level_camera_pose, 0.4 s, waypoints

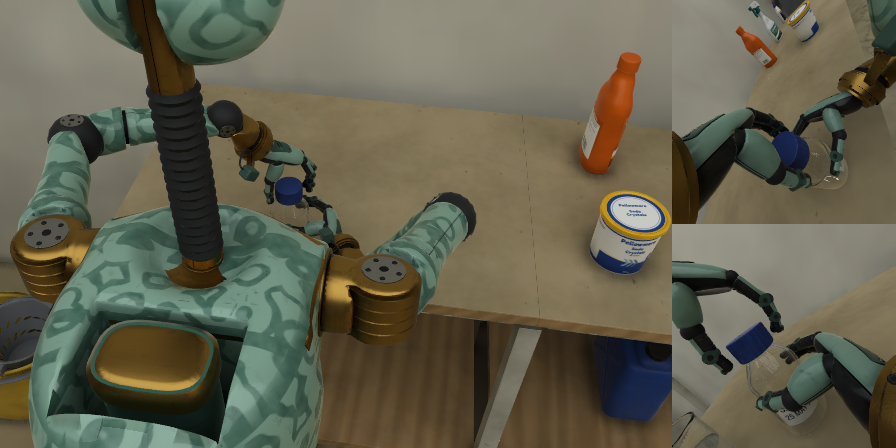R -66 819 860, -90 17 39, 40 0 92, 61, tips 14 4 105, 19 77 105, 5 78 106. L -69 763 863, 0 100 -1, -86 0 -51, 59, tips 13 -3 105, 20 -74 105, 5 -75 105. Camera 892, 1 70 72, 100 -2 0
R483705465410517539540500592061t500500500i500500500m500500500 L483691466500600499414500449059t500500500i500500500m500500500

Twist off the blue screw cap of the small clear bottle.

R484705465410518539540500592047t502552482i498466494m500480498 L483691466499600500416499446041t500492500i500507500m500509500
